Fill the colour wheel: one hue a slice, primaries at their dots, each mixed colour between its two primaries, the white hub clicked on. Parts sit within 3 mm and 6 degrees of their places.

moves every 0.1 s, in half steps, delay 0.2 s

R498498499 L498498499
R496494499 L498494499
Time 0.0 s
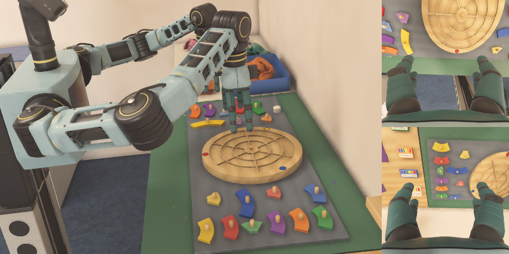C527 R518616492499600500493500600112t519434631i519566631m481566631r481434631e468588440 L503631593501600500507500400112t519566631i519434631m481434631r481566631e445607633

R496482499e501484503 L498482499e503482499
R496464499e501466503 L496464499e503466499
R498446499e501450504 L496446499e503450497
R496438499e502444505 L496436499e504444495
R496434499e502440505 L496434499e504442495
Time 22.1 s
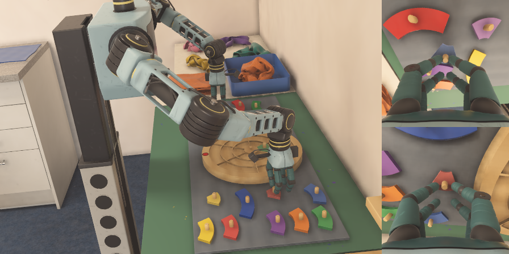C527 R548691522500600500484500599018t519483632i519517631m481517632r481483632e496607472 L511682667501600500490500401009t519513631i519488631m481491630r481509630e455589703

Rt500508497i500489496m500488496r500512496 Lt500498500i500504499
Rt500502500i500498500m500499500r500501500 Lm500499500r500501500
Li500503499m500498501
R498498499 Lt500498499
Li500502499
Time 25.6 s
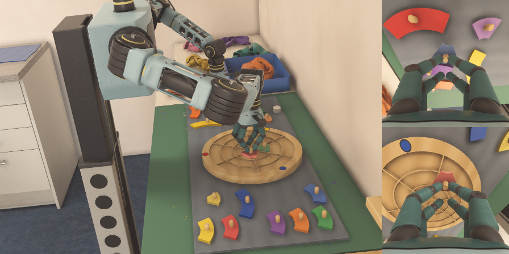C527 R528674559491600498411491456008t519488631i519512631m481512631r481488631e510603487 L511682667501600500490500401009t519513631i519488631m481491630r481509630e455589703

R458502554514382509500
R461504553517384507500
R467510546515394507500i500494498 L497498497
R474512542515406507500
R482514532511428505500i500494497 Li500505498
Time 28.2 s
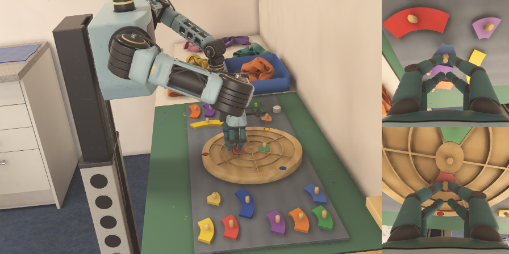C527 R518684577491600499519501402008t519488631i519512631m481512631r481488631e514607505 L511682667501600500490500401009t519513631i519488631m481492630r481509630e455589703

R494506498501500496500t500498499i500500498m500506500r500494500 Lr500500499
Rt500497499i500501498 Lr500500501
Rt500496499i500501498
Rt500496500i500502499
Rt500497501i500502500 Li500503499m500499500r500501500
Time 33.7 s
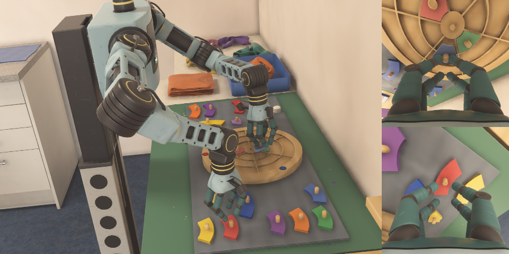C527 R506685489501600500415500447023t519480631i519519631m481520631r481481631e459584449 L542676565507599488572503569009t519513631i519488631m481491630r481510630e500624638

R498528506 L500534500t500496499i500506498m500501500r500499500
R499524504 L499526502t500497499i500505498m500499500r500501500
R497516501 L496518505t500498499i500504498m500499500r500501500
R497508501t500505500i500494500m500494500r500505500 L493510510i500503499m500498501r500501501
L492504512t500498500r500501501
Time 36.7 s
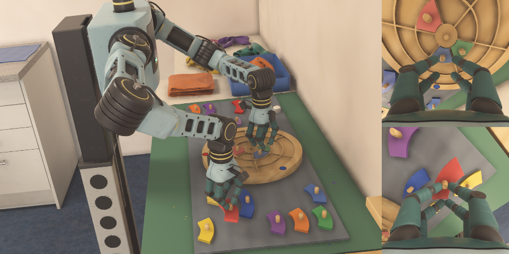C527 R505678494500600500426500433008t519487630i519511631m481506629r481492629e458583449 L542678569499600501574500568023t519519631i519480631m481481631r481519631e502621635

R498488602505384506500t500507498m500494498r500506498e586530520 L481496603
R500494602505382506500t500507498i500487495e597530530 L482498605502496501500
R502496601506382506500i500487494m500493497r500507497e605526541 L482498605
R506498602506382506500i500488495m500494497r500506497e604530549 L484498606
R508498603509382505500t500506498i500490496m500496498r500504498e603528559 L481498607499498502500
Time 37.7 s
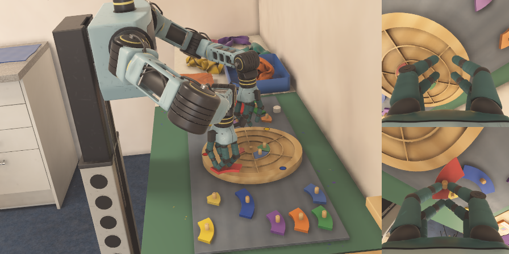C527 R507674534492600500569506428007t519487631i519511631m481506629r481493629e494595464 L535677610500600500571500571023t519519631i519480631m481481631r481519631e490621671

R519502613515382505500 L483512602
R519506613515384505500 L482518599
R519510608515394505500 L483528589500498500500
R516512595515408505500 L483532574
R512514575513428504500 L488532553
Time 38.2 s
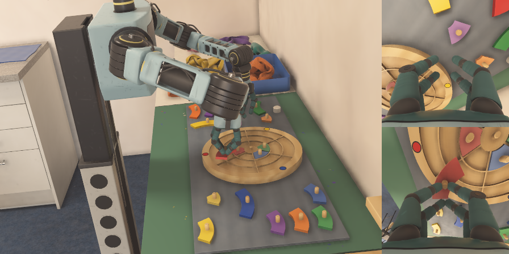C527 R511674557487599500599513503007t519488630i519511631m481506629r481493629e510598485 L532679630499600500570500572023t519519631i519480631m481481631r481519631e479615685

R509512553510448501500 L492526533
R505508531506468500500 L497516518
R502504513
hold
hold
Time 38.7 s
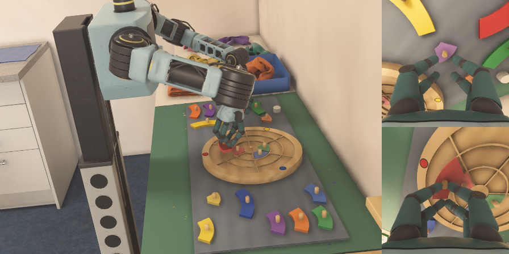C527 R514677572484599500585514551007t519488630i519511631m481506629r481493629e516600500 L530685642499600500569501572023t519519631i519480631m481481631r481519631e473613690

hold
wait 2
R497500495 L497498495
L498498493
R497500495
hold
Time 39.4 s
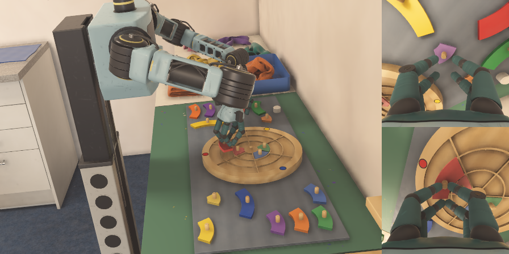C527 R514677572484599500584513553007t519488630i519511631m481506629r481493629e516600500 L530685642499600500569500572023t519519631i519480631m481481631r481519631e473613690

hold
hold
R498516499502498501500 L499510497
R497530501 L497522495
R497534501 L497528495
R499528502 L497526497
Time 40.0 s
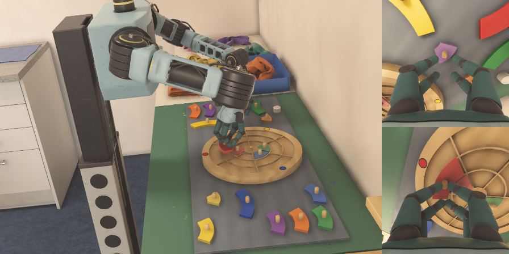C527 R514679572484599500584513553007t519488630i519511631m481506629r481493629e516601500 L530686641499600500569500572023t519519631i519480631m481481631r481519631e473613690

R502518501 L498518499
R504512499 L498512499501498498500t500495500i500505500m500504500r500496500
R508506500
R508504500501498496500 Lm500504500r500496500
R506502500502498488500 Lt500496500i500505500m500504500r500496500
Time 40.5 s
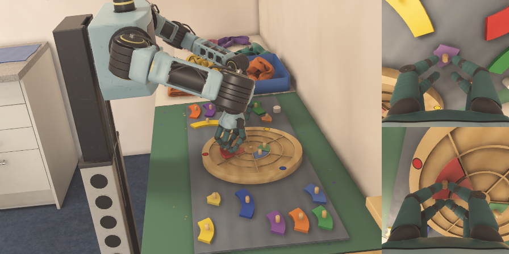C527 R515684573484599500583513553007t519488630i519511631m481506629r481493629e515603501 L530691641500600500569500573019t519517631i519482631m481482631r481518631e473615688

R498500499503500478500 Lt500498499i500503499m500503499r500497499
R492500500502500473500 Lt500491497i500513495m500513495r500487495
R488500498501500471500 L499496497t500498499i500504499m500503499r500497499
R490504499 L500488500t500493498i500511496m500509497r500491497
R492504498500500492500t500503499i500493497m500498499 L500480500t500488495i500518492m500513494r500487494
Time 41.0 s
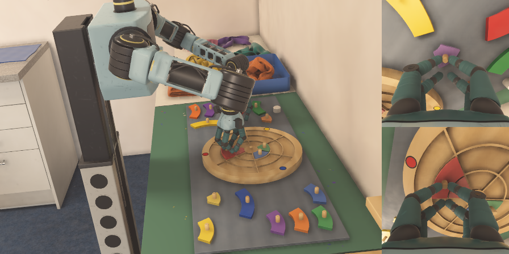C527 R515684573495600501584503554007t519488630i519511631m481506629r481493629e515603501 L530691641500600500568500573008t519512630i519488630m481491629r481509629e473615688

R496504499500500500500t500501500i500498499m500499500r500501500 L500468500i500520490m500514493r500486493
Rt500499500i500501500m500501500r500499500 L498458499i500518491m500511494r500489494
R498494499t500497500i500503500m500503500r500497500 L499456497t500490496i500516493m500509496r500491496
R497486497t500496500i500504500m500504500r500496500 L499462497t500491497i500514494m500507497r500493497
R497470497 L499474497t500492497m500506497r500494497
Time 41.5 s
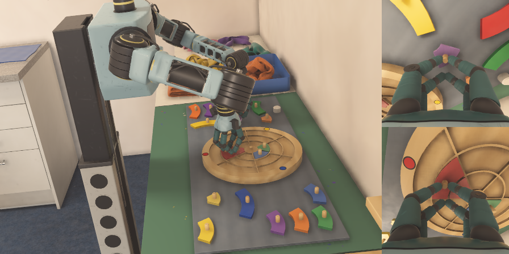C527 R515685573500600501584499554010t519486631i519512631m481507629r481492629e515603501 L531685641500600500568500573006t519511630i519489630m481494628r481506628e473614689

R499460496t500499500i500504500m500506501r500495501 Li500513495m500506498r500494498
R499464497m500506501r500495501 Lt500493497i500511495m500505498r500495498
Rt500499500m500506501r500495501 Lt500494498i500511496m500504499r500496499
Rt500499500m500504501r500496501 Li500510496m500503499r500497499
Rm500503501 Lt500495498i500509497
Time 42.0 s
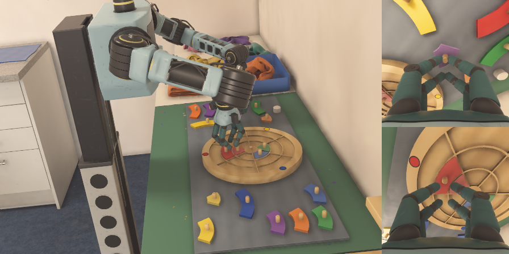C527 R515679573500600501584499554018t519483631i519517631m481514630r481486630e516600500 L531682641500600500568500573007t519511630i519488630m481494628r481506628e473612690

Rr500498501 Li500508497m500502499r500498499
Lt500495498m500501499r500499499
R502498486500504500500t500498501i500502500m500503501r500497501 L497492489500508500500t500496499i500507498
R507494463500512500500t500498500 L496480474499520502500r500499500
R515492431500522500500m500502500r500498500 L493470448497536501500m500501500
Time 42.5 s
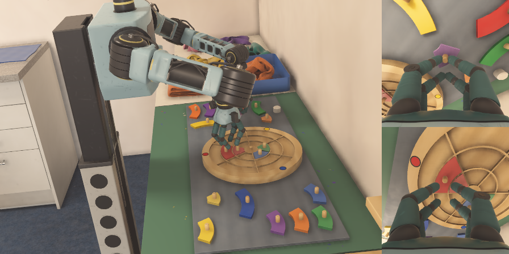C527 R515679573500600501584499554019t519482631i519518631m481517631r481483631e516600500 L531682641500600500569500573007t519511630i519488631m481493629r481507629e473612690

R525492399500532500500 L493464420497554501500i500507497
R530494375500540500500e457470395 L488464396495572503500m500501500r500500499
R534494358500546500500 L486470378493588502500t500497499i500505498m500499500r500501500
R534494349499550502500 L483478371491596501500i500504498r500502500
R537496346499552502500 L482488371490602499500t500498499m500498501
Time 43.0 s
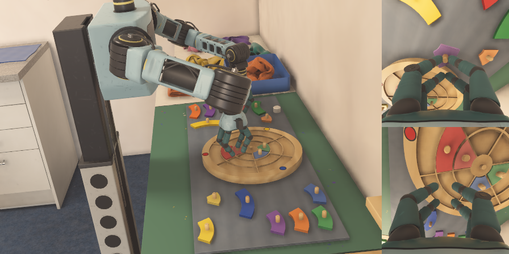C527 R519677556501600502593499537023t519480631i519520631m481519631r481481631e512597487 L530676628498600499589502546008t519512631i519488631m481493629r481507629e478614687

R537496346499552502500 L483492373488602498500t500497499i500505498m500499500
R535496347498552499500 L485496374489602496500i500507498m500501500r500499500
R533496347498552499500 L484496376489602496500t500495498i500508497m500503499r500497499
R534500345498552499500 L482498377487604496500r500496499
R536502344497552501500 L483498380487604494500t500494498i500508497m500503499
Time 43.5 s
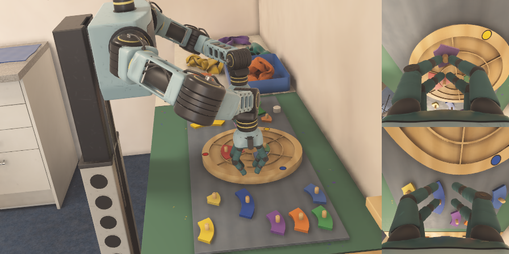C527 R527677525500600502600500502023t519480631i519520631m481519631r481481631e495591465 L527674601496600494597503477008t519512631i519488631m481492629r481508629e490618673

R536504344497552501500 L485498380485602493500t500495498m500502499
R532512355497550501500 L487502387486596491500
R528524375498544499500 L490508398486588491500t500496499i500507498m500501500r500499500
R521534404498534499500 L492512418488572492500
R514536433498524499500 L494516439489554495500i500506498r500499500
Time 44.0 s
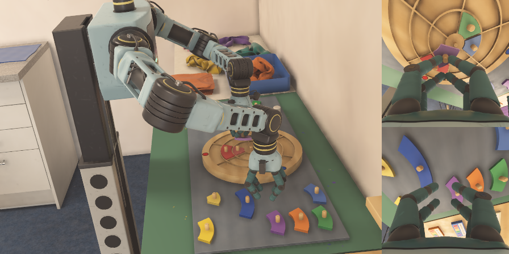C527 R534678494500600502594501466023t519480631i519520631m481519631r481481631e480588455 L524674576493599489558495419008t519512631i519488631m481493629r481507629e500619656

R508530461498514499500 L495514463493536496500t500496499m500499500r500501500
Lt500497499i500504498r500502500
Lt500498499i500503499m500498501r500503501
L498500499498502499500m500497501
R497500501 Li500503499r500502501
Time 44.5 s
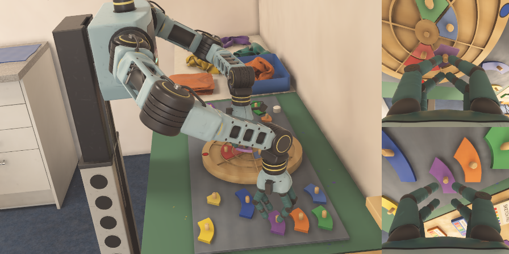C527 R537684482500600501589501453023t519480631i519520631m481519631r481481631e478589454 L523677566492599487529489405008t519512631i519487631m481492629r481508629e503618646

Lm500499500r500501500
R497502501 L497502501t500497499i500505498m500501499r500499499
R499514502 L497516501i500506498m500502499r500498499
R499526502e517502507 L499530502t500496499i500507498m500503499r500497499
R499532502 L499534502t500495498i500508497m500503499r500497499
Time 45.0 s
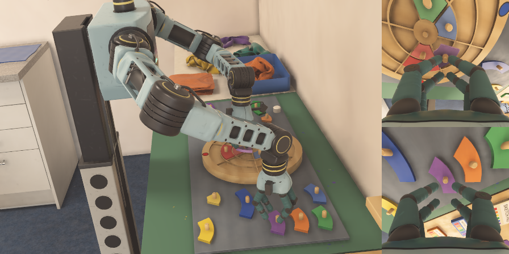C527 R537685482500600501588500453023t519480631i519520631m481519631r481481631e478589454 L523677565492599486529489405008t519512631i519487631m481490630r481510630e503618646

R501530503 L499530502m500503499r500497499
R499520502 L499520504i500507498m500501500r500499500
R499512504t500504500i500495500m500495500r500505500 L500512506t500497499i500506498
R497506501 L501506511i500505498m500499500r500501500
Rt500504500i500495500 L502504513501500498500m500499500r500501500
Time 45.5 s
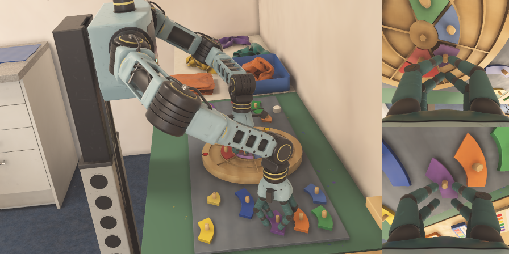C527 R538690482500600501589501453023t519480631i519520631m481519631r481481631e482590456 L523683566492599486529489405008t519511631i519488631m481492629r481507629e502620645

Rt500504500i500495500m500496500r500505500 L501504509508500494500t500498499i500505498
R499498502t500501500i500498500m500499500r500501500 L499504502518500489500
R499496502t500506498i500490496m500490496r500510496 L497504495525500487500t500497499
R497494501t500502500i500499500m500498500r500502500 L494506492525500487500t500496499i500506498m500501500r500499500
R497488501t500504499i500492497m500493498r500507498 L494506494t500495498i500508497m500503499r500497499
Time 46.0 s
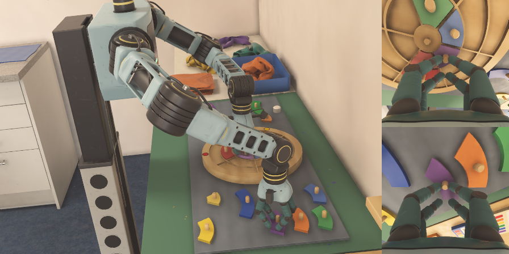C527 R538691482500600501589500453011t519486631i519513631m481513631r481487631e482590456 L524684567495600492529493404008t519512631i519488631m481492629r481508629e502620645

R497480501t500509496i500486493m500489495r500511495 L495506496t500496499i500506498
R499468504t500512494i500481490m500485492r500516492 L496504501501500498500t500499500i500502500m500500499r500500499
R499460504t500510496i500484493m500490495r500511495 L497500501t500502500i500499500m500498500r500502500
R499458504i500485494r500509496 L497496501t500504500i500497500m500495501r500505501
R497462501500502500500 L497488501t500504500i500496500m500495501r500505501
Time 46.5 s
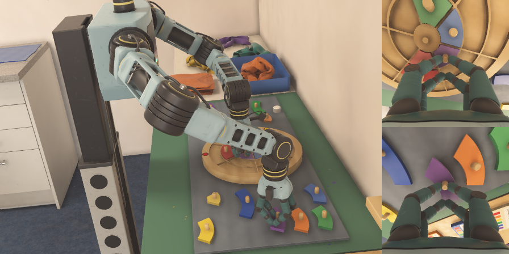C527 R538688482500600501589500454006t519488630i519510630m481506628r481494628e481590455 L523685566500600501529500404009t519512631i519487631m481492629r481507629e504619639

R497474501 L498470499t500503500
Rt500509497i500486494m500492497r500508496 L498456499t500502500i500497500m500496501r500505501
Rt500508497i500487494m500493497r500507497 L497462501m500496501r500505501
Lm500496501
Rt500507497i500488495m500494497r500506497 Lr500503501
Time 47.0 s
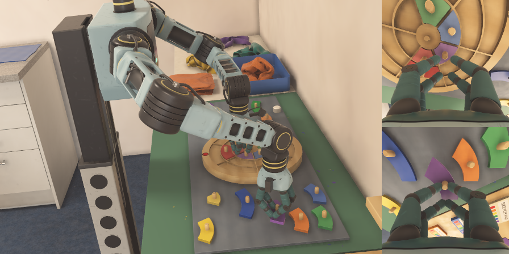C527 R538682482500600501588500453007t519488630i519511631m481506628r481494628e478588454 L523681566500600500529500404017t519517631i519483631m481487630r481513630e504618640

Ri500489496m500495498r500505498 L499496502m500497501
Rt500506498i500490496
Rm500496498
Rr500504498
Lr500501500
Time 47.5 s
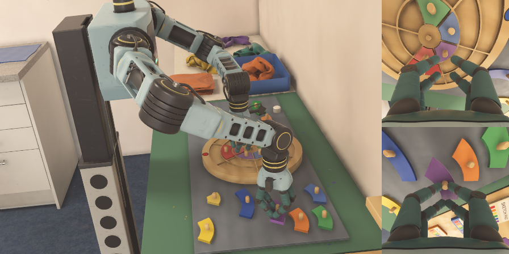C527 R538682482500600501588500453007t519488630i519511631m481506629r481494629e478588454 L523679566500600500529500404019t519517631i519482631m481483631r481517631e505617640

R498496506t500505498i500491496m500497498 L498500506
Rm500497499r500503499
hold
hold
Rt500506498i500490496m500496498r500504498
L497498501
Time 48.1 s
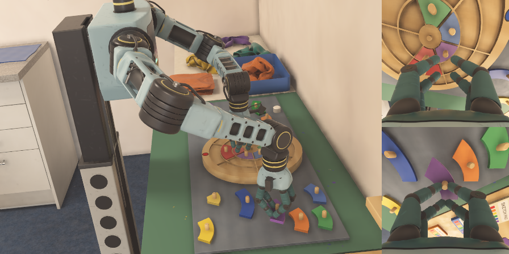C527 R538682483500600501588500453007t519487630i519511631m481507629r481494629e478588454 L524679566500600500529500404019t519517631i519482631m481483631r481518631e505617640

hold
R496492511500506500500 L500496513500498500500t500502500i500498500m500498500r500502500
R491478529498520499500 L510492535500494500500
R483464555497540501500 L522490565500488500500t500502500
R473458586495564503500 L535490595500482500500
R464462615493584502500 L545492619500478500500
R458472636491600501500 L552496637500474500500
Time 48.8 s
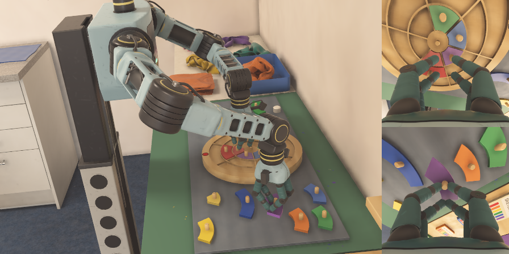C527 R536679488500600500581500441007t519487630i519511631m481507629r481494629e478587454 L526678572500600500533500405022t519519631i519481631m481481631r481519631e505617644

R456482650491610501500 L553498646500472500500
R457490658490616499500e588518555 L554498649500470500500
R460496661490618497500 L556496649501470498500
R463498660489618496500 L558494650503470499500
R465500659489618496500 L559498653503470499500
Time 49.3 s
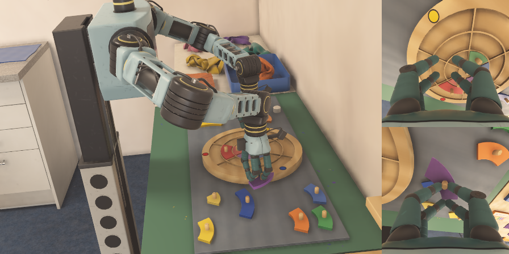C527 R528674516497600495522495403007t519487630i519511631m481507629r481494629e488590459 L537677600500600499550500413023t519519631i519480631m481481631r481520631e500613665

R469502660487620494500 L557504652503470499500
R471506654488616492500 L554516644501472498500
R476510639488606492500 L546528629501474498500
R479514615490588493500 L537536604501480498500
R484516585494566494500 L526538573501486498500
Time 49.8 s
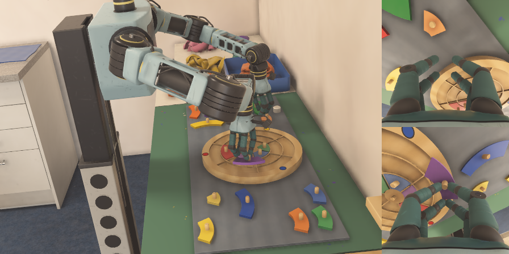C527 R522675548494599488444487418007t519487630i519511631m481507629r481494629e507598480 L549679630500600500566500425023t519519631i519480631m481481631r481520631e492608679

R489514557495544494500 L514530542503490499500
R491510529499524497500 L506518521
R495504511t500505498i500492497m500498499r500502499
Rt500503499i500496498m500501500r500499500 L500502500500500500500
Ri500496499m500501501r500499501
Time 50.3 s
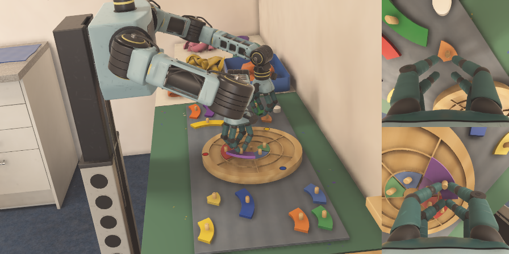C527 R520678563492599486417486446007t519487630i519511631m481507629r481494629e513605496 L553685643501600500573500431023t519519631i519480631m481481631r481520631e490609681

hold
hold
hold
hold
R499500496 L497496497
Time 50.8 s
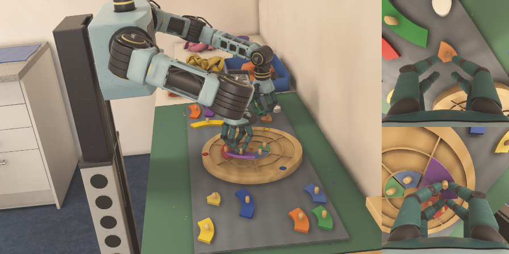C527 R520678563492599487417486446008t519487630i519512631m481508630r481492630e513605496 L553685643500600500573500431023t519519631i519480631m481481631r481520631e490609681

L497496495
R499500496
hold
hold
hold
R496514499500504500500 L499512497
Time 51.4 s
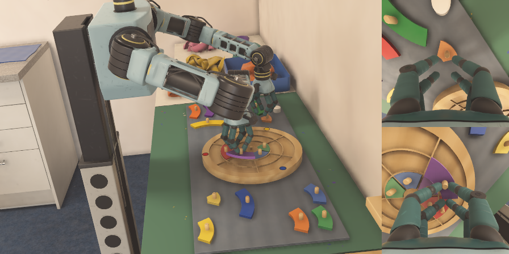C527 R520678563492599487417486446008t519487630i519512631m481508630r481492630e513605496 L553685642500600500573500431023t519519631i519480631m481481631r481520631e490609681

R496528499499508502500 L501524496
R498534499 L502530494
R500528500 L501526496
R501520503 L499520497
R500512506 Lt500495500i500506500m500505500r500495500
R501508509 L497506497
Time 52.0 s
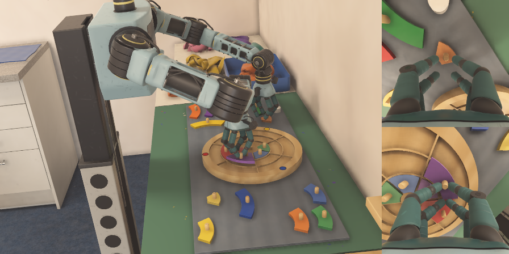C527 R520683563491599486415485449008t519487630i519512631m481508630r481492630e512607497 L554689642500600500573500431023t519519631i519480631m481481631r481520631e491610679

R503504509503500499500 Lt500495500i500506500m500505500
R501502504511500493500 Lt500496500i500504500m500505500r500495500
R498500499518500489500 Lt500495498i500508497m500508497r500493498
R495500494525500487500 L498496499t500498500i500502500m500502500r500497500
R494500492525500487500 L498494499t500497498i500507497m500505498r500496498
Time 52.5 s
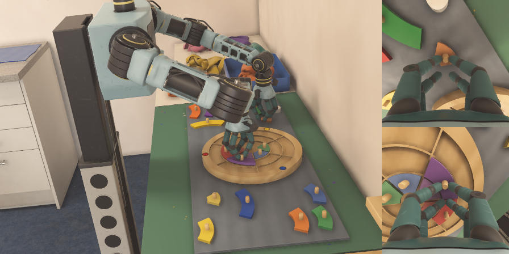C527 R521685564492599488415486449008t519487630i519512631m481508630r481492630e512608498 L554691641500600500573500431011t519514631i519486631m481486631r481515631e491611678

R494502492 L500488500t500494498i500511496m500508497r500492497
R495506494508500496500t500501500i500496498 L501480498t500492496i500514494m500511495r500490495
Ri500499500 L501468498t500492497m500508496
R499502497t500499500i500501500m500501500r500499500 L499458497i500512495r500495497
R498494499t500497500i500504500m500504500r500496500 L496456499t500493498m500505498r500495498
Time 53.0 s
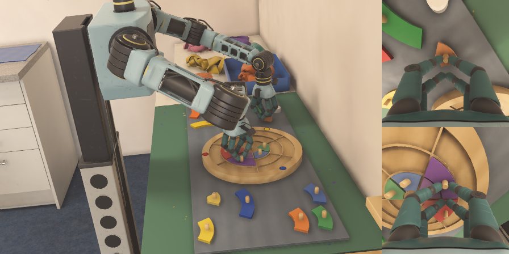C527 R520685564499600501414500448008t519487631i519512631m481508630r481492630e509608490 L554689641500600500573500431007t519512630i519489631m481494629r481507629e491611679

R498486499t500496500i500504500m500505500r500495500 L496460499
R498470499e508482500
R499458497t500499500i500503500m500505501r500494501 L499486497
R499464497t500499500m500505501r500495501 Lt500494498i500510496m500504499r500496499
R498478499 Lm500503499r500497499
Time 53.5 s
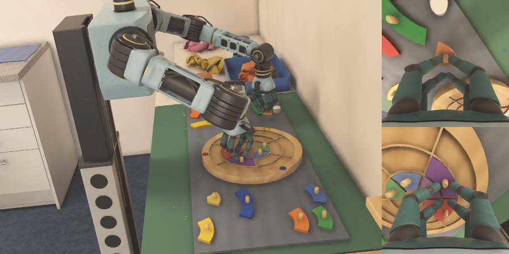C527 R520683564499600501414500448016t519483631i519516631m481512630r481488630e509607490 L554682641501600500573500431007t519512631i519489631m481494628r481507628e491608681

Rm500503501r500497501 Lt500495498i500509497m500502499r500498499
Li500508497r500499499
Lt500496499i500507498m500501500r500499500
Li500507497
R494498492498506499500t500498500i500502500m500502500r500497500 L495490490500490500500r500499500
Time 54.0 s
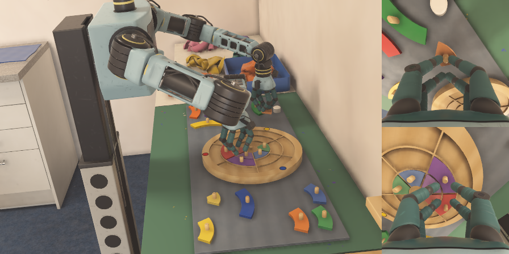C527 R520679563499600501414500448019t519483631i519517631m481517631r481483631e510605489 L554681641500600500573500431007t519512631i519488631m481494629r481507629e491608681

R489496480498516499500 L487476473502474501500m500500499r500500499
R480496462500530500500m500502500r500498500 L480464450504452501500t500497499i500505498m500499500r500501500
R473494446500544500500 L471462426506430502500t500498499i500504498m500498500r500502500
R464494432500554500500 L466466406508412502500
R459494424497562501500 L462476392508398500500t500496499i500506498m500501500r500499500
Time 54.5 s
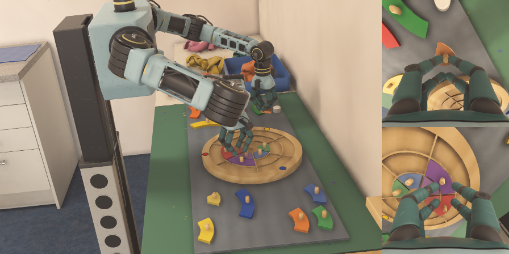C527 R519679561499600500411499455022t519481631i519519631m481519631r481481631e509605487 L553679638500600501580500441008t519512631i519488631m481493629r481508629e491607681

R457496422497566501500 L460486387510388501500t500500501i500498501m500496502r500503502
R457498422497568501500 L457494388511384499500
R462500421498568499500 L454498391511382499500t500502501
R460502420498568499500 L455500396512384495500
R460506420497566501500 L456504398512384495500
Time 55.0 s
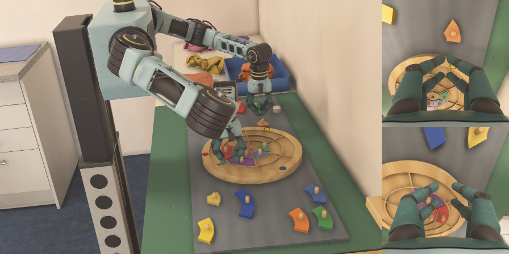C527 R512678546499600501400499496023t519481631i519519631m481519631r481481631e499604473 L546674617497600506600502506005t519511631i519490630m481490630r481511630e496612671

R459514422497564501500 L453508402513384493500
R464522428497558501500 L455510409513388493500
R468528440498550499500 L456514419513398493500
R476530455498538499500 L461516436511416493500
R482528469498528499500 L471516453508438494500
